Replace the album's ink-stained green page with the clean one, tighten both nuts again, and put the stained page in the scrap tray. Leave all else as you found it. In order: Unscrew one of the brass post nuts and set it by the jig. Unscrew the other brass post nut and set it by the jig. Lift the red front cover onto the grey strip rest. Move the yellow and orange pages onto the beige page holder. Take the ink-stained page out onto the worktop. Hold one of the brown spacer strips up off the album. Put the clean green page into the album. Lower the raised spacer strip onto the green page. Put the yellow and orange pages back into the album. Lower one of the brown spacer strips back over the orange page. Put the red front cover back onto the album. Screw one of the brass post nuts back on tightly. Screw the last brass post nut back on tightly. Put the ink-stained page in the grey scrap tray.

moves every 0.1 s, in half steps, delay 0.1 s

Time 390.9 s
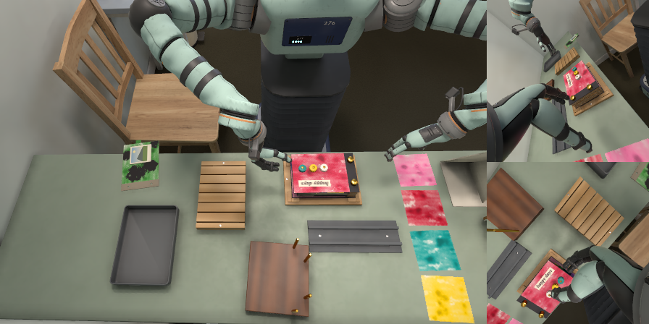C563 R513673335584552485448585509040t513513605i520565605m506566605e443610395 L594679344501600500597499526080t512508604i520414605m505413605e665636403

hold
hold
R501498503
R503500499496496500500
R507504495489490499500
R514508491483482498500e497524487
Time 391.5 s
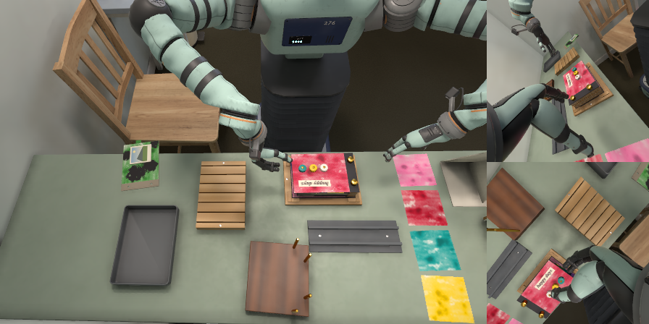C563 R514674335584552486448585507040t513513605i520565605m506566605e443610395 L594679344501600500597499526080t512511603i520412605m505410605e665636403

R520512488477476497500e495534484
R526514484471472496500e496536482
R532512482463466497500e497540480
R534510482455460495500e493554478
R539508482447456493500e489564481 Le496506494
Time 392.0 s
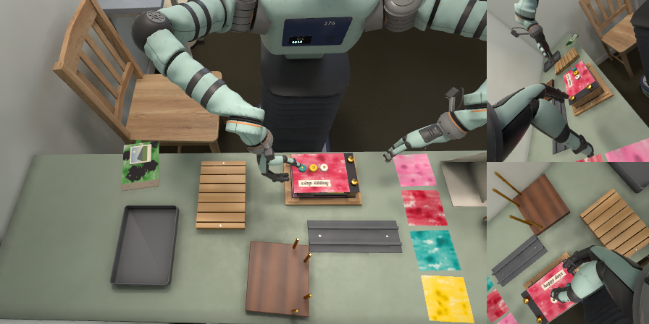C563 R520677331587548495452584474040t513513605i520565605m506566605e442618391 L594679344501600500597499526080t512511603i520412605m505410605e665636403

R542504479439452491500e489570483
R540494480432452492500e486576488
R536486483423452492500e483584494
R528476485412456491500e482588500
R517470489404460493500e478596509
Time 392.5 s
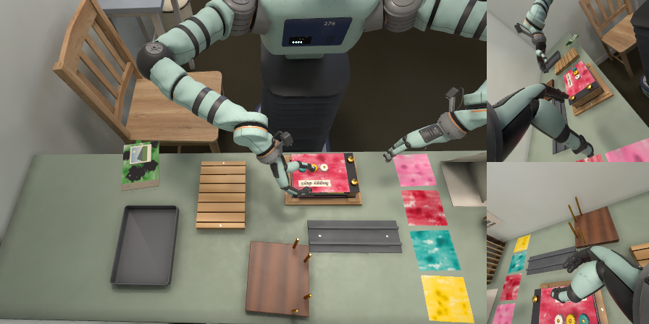C563 R531677325589545508482552416040t513513605i520565605m506566605e438636387 L594679344501600500597499526080t512511603i520412605m505410605e665636403

R500462491398466497500e477600518
R480458494389474501500e475602530
R462458500384484508500e474604541
R442460508380494515500
R421468513377504524500
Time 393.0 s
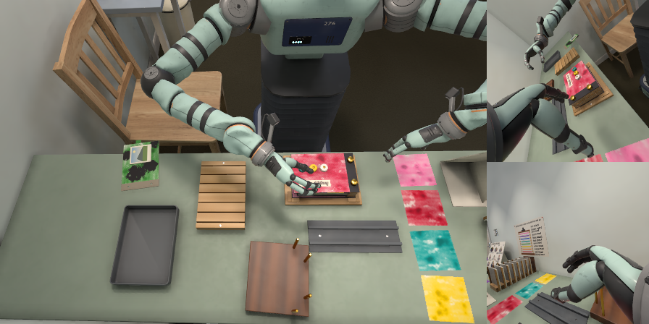C563 R529668322587548488511457410040t513513605i520565605m506566605e431662394 L594679344501600500597499526080t512511603i520412605m505410605e665637403

R406480521377514533500
R392492530378522545500
R383506539383530557500e481572594
R381520547391534568500e484564602
R380536553398536580500e486552605
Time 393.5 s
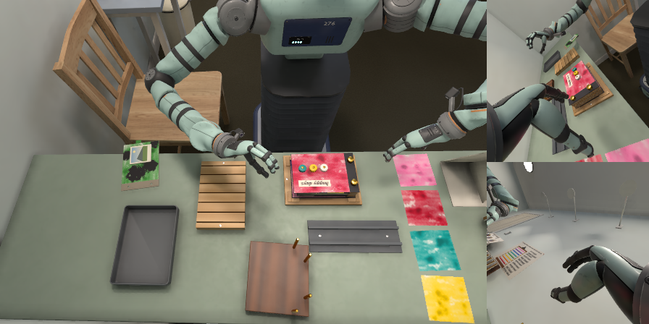C563 R502663326564530429538407495040t513513605i520565605m506566605e423683417 L594679344501600500597499526080t512511603i520412605m505410605e665637403

R380548558407536589500e487538608
R380556562418532597500e491524610
R382564567431528604500e492510611
R382568572445524607500e494498607
R380570575459518610500e497488602
